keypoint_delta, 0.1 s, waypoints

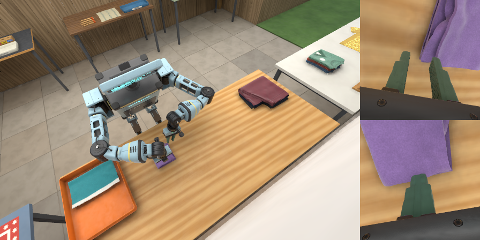R -178 991 394, 0 98 17, 85 -10 52, 0. L -150 1012 529, -22 95 -21, -81 -29 -50, 29. Base. Camera 1874, -7 82 56, 100 8 0

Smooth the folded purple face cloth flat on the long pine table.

R500500500498500499498500499 L500500500495498497502501502 B500500500
